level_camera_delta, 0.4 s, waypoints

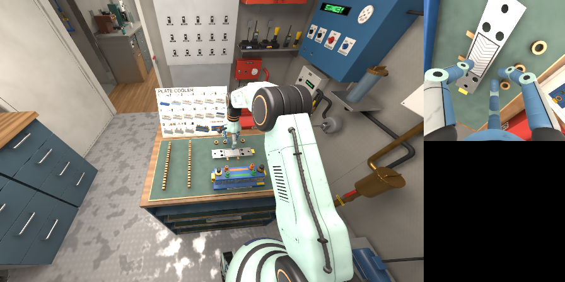R 112 615 533, 2 98 -18, -9 18 98, 37, tips 0 -49 146, 14 8 147, -14 8 147. Base. Head -5 49. Camera 680, 0 75 66, 100 0 0

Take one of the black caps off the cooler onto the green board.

R500481498521500502500t500500500i500500500m501500500 B500500500
